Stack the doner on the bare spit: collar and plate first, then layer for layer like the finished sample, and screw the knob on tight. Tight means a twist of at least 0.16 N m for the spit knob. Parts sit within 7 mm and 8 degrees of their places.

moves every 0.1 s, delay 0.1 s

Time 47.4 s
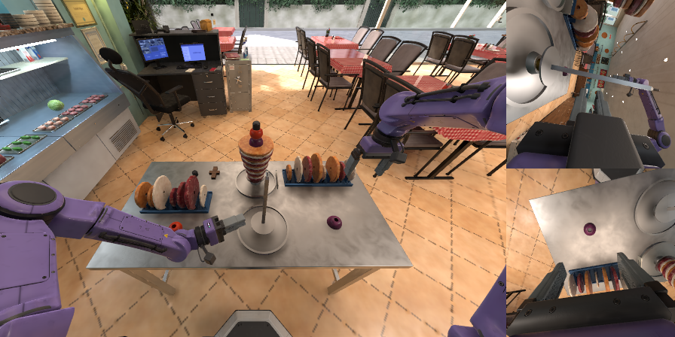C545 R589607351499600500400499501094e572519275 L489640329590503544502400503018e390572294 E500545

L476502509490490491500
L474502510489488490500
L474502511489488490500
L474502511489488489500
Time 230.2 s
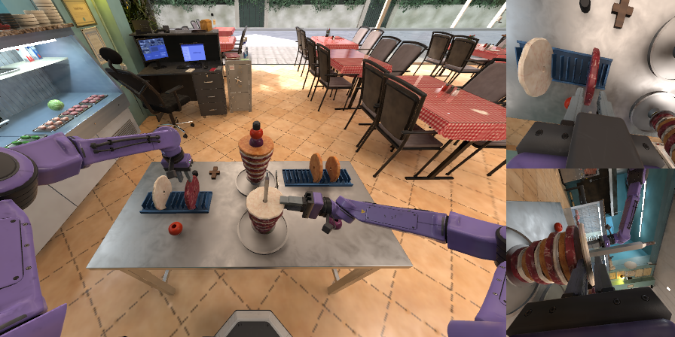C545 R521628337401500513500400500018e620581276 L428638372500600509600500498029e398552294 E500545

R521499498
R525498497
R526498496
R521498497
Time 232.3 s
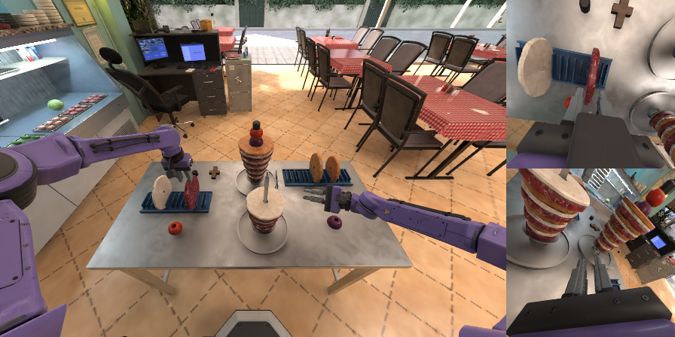C545 R552643359421536550515432572018e625579267 L428637372500600509600500498029e398552294 E500545

R560512542472549510500e502499496 Le499501500
R562506538478549513500e502499496
R564499535484549516500e502499496
R562495529490547518500e502499497
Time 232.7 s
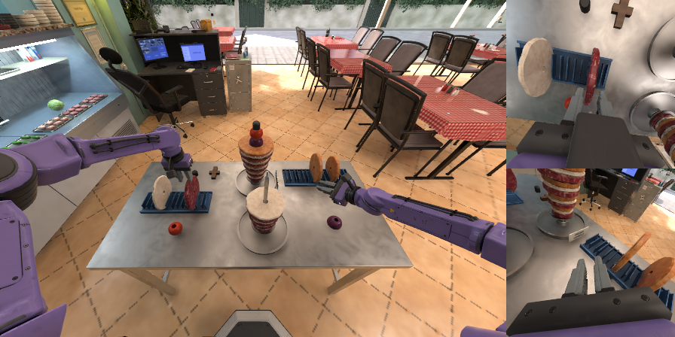C545 R574648374453548574566464565018e625579265 L428637372500600509600500498029e398552294 E500545

R558490524495543519500e502499497
R552487519499538518500e501500497
R545487514502532516500e501500498
R536488510503525513500e501500499
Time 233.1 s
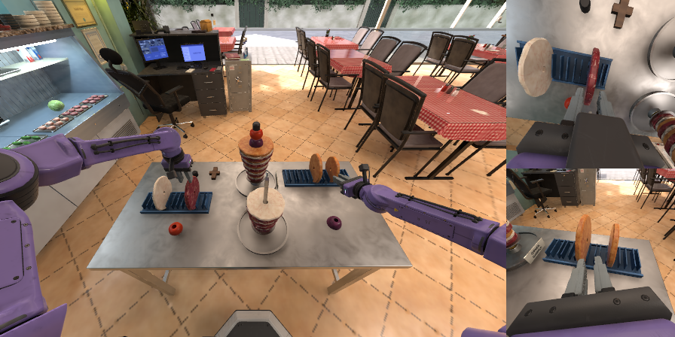C545 R595645382486546587597488522018e626580264 L428638372500600509600500498029e398552294 E500545

R526490506504519510500e500500499
R516494503503512507500
R507497501
hold
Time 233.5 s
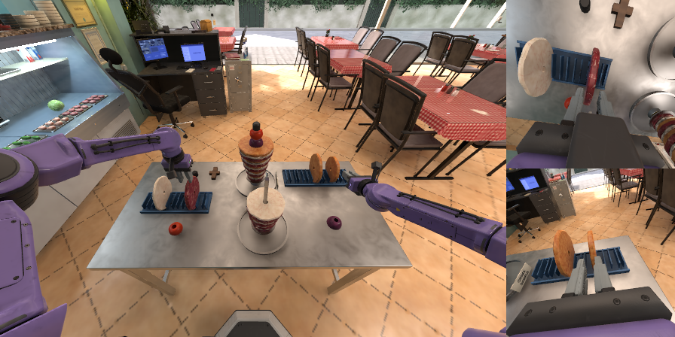C545 R604642384500542591600500500018e626580264 L428638372500600509600500498029e398552294 E500545

hold
R499502502500500499504
R499506504500500500506
R500514510
R500521515500500500505
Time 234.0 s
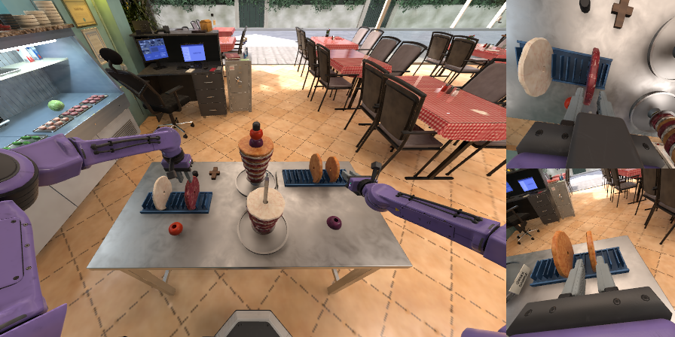C545 R604643385501542591600500500024e626580265 L428638372500600509600500498029e398552294 E500545

R500526518
R500525518
R500519514
R499512508
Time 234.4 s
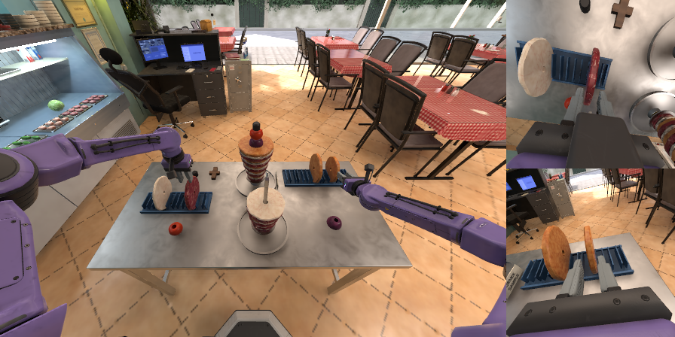C545 R605652391501542591600500500029e622585272 L428638372500600509600500498029e398552294 E500545

R500506503
hold
R500500500
hold
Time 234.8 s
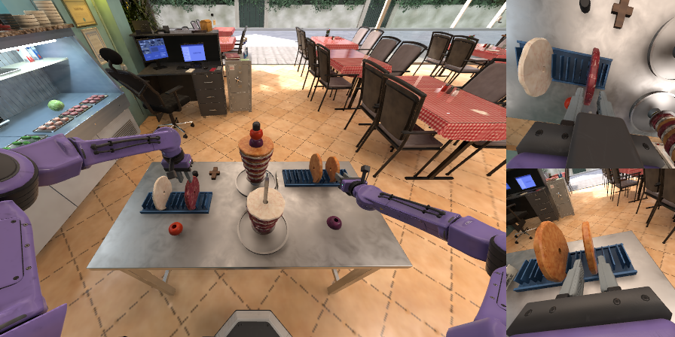C545 R605655393501542591600500500029e620587274 L428638372500600509600500498029e398552294 E500545

hold
R500500501
R500501503500500500503
R500502506
R500504509500500500496
R500506512
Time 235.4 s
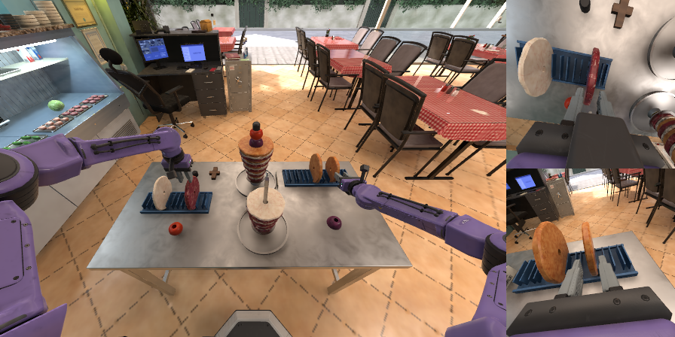C545 R605655395501542591600500500030e620587276 L428638372500600509600500498029e398552294 E500545

R500507514
R499507515
R500507514
R500505510
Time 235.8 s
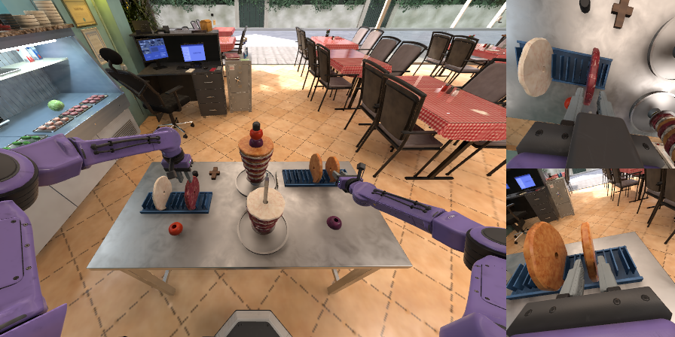C545 R604658400500542591600500500028e616590280 L428638372500600509600500498029e398552294 E500545

R500503506
hold
hold
hold
R500500500500500500473
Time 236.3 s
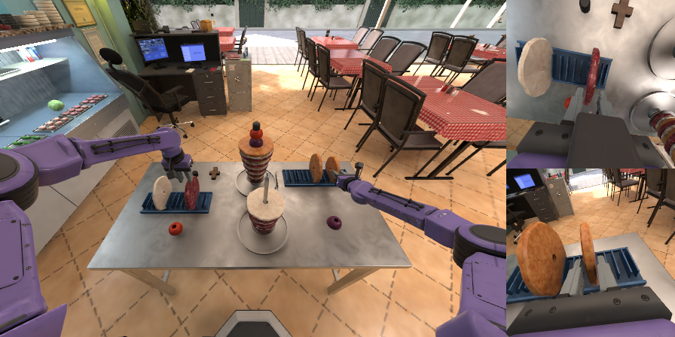C545 R604659403500542591600500500028e614592282 L428638372500600509600500498029e398552294 E500545

hold
hold
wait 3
R501497499
R501492499
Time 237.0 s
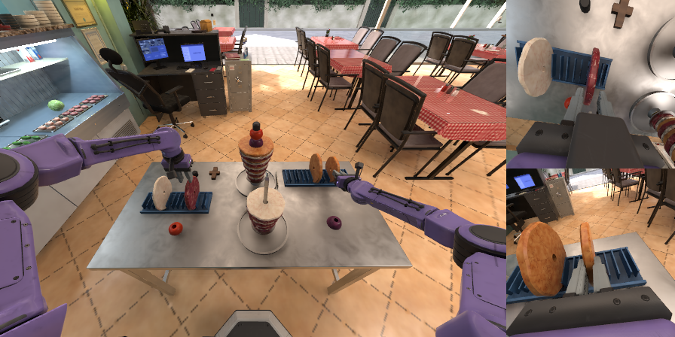C545 R604659403500542591600500500015e614592282 L428638372500600509600500498029e398552294 E500545

R500482497
R499471496
R498463491501498499500
R498457486502496499500
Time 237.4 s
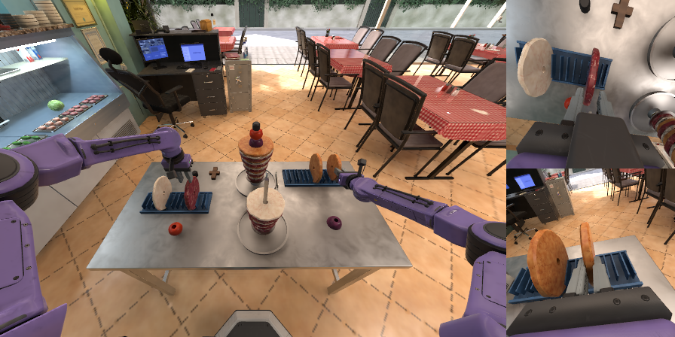C545 R604653401500542591600500500015e616587281 L428638372500600509600500498029e398552294 E500545

R498454479502494499500
R497452473503493498500
R496452468504491498500
R493454467505489497500
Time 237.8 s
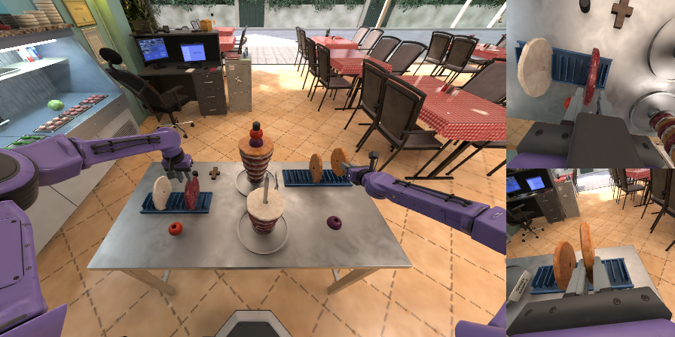C545 R604636393494540591600497507015e622577271 L428638372500600509600500498029e398552294 E500545

R489458471506486496500
R486462476507485495500
R482468480509483494500
R479472482510482494500
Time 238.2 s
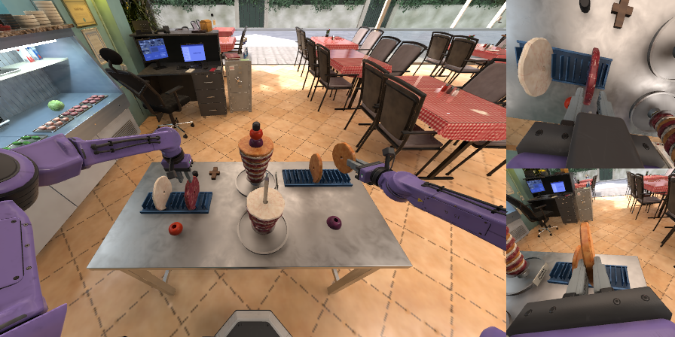C545 R600621383481535592597491524015e628573257 L428638372500600509600500498029e398552294 E500545

R478475483510481493500
R477475483510481493500
R478476483510481492500
R478477482511481493500
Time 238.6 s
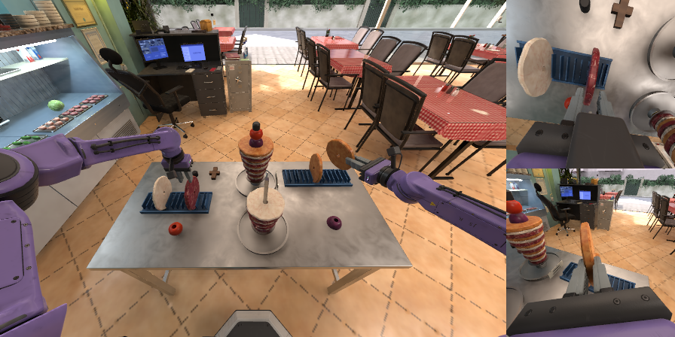C545 R591613377461527588587479544015e630576250 L428638372500600509600500498029e398552294 E500545

R478477482511481493500
R479477482511482493500
R478477483510482493500
R478478483510482493500
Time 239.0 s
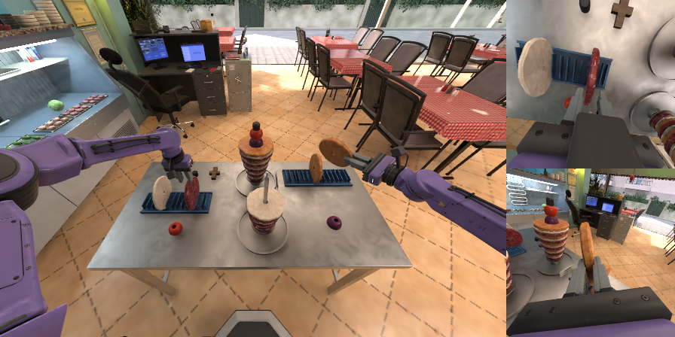C545 R583605371443520580572464560015e631579246 L428638372500600509600500498029e398552294 E500545

R477478484511482493500
R478480484512483493500
R478482484514484493500
R479484484515486494500
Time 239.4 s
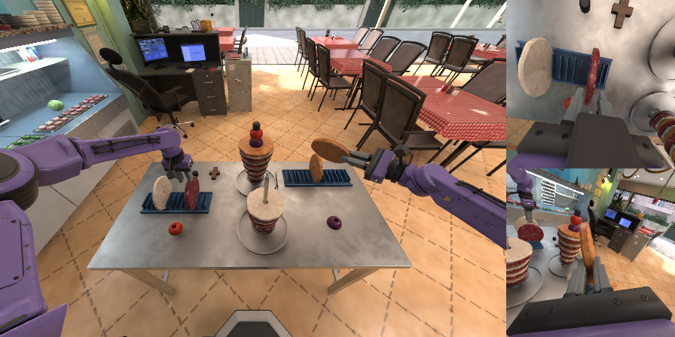C545 R575598365428516568553450568015e631579245 L428638372500600509600500498029e398552294 E500545

R478486484516487495500
R478488485517488495500
R478489485518488495500
R479490485519489495500
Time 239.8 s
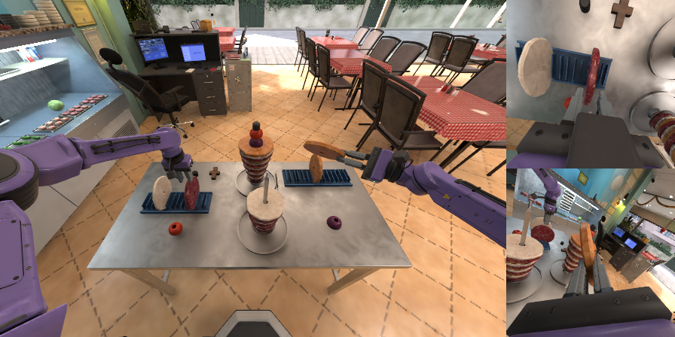C545 R567593359419509557537432563015e631578246 L428638372500600509600500498029e398552294 E500545

R480490485519489495500
R480490485518489495500
R479490486518489495500
R479491486518489496500
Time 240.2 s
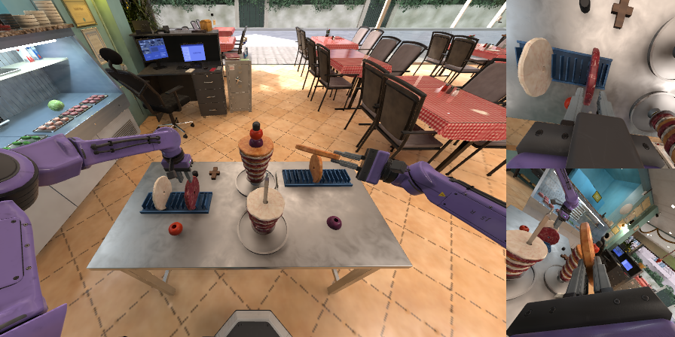C545 R559589354411503546523416550015e630577247 L428638372500600509600500498029e398552294 E500545

R479491486518489496500
R479491485519489495500
R479491484519489495500
R479492484518489495500
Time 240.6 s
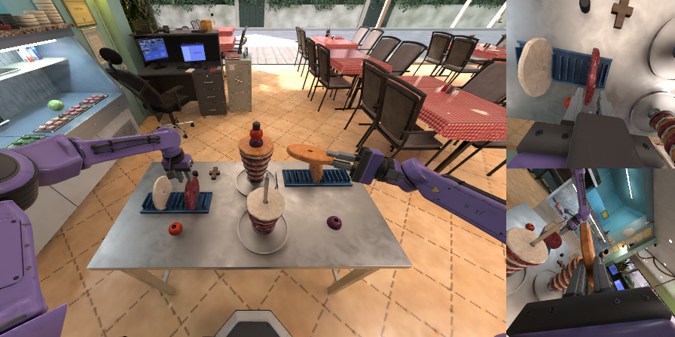C545 R551586348406500533511405530015e630574251 L428638372500600509600500498029e398552294 E500545

R478492485517489496500
R476494486516490496500
R473497487514492497500
R469500487511494498500
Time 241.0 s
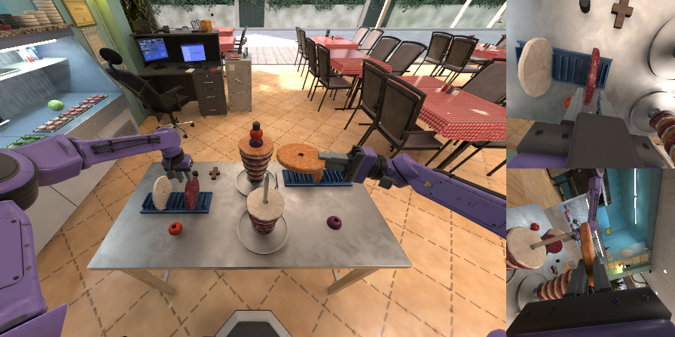C545 R542583343402500520502401510015e629571255 L428638372500600509600500498029e398552294 E500545

R465503488507495499500
R462505490504497500500
R463508492502498500500
R466508493
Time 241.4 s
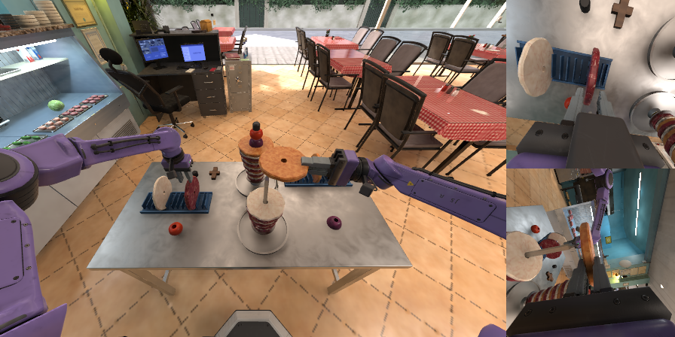C545 R529585339401500514500400501015e627568260 L428638372500600509600500498029e398552294 E500545

R475507494501499501500
R484504496
hold
R498500499
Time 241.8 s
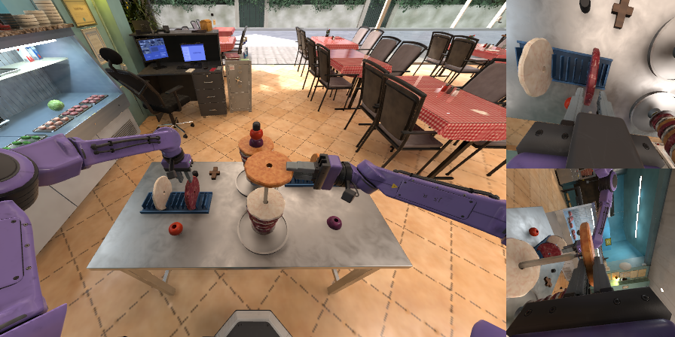C545 R520587337401500513500400500015e625567265 L428638372500600509600500498029e398552294 E500545

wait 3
R500500499
hold
R500503500
R500506500
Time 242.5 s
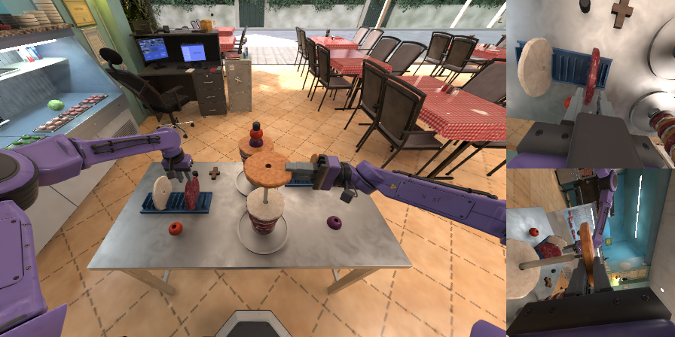C545 R520588337401500513500400500015e624567265 L428638372500600509600500498029e398552294 E500545

R500511500
R500515500
R501519500
R501520500
